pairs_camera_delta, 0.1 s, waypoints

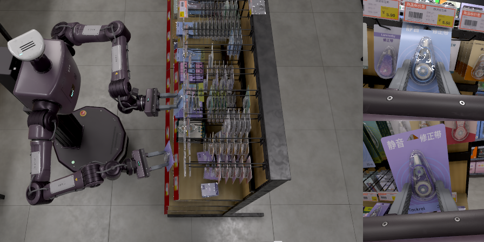R -70 153 1307, 94 -19 28, 26 94 -24, 40. L -28 -82 1327, 98 -5 -20, -4 92 -40, 40. Base. Camera 2490, 2 -37 -93

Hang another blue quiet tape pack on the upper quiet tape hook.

R: position x=+0 y=-1 z=+0 rotation rx=+0.1 ry=+0.6 rz=+0.0 grip=-6 | L: position x=+7 y=+1 z=-1 rotation rx=+0.0 ry=+0.1 rz=+0.0 grip=-8 | base forward=+0 left=+0 turn_left=+0.0
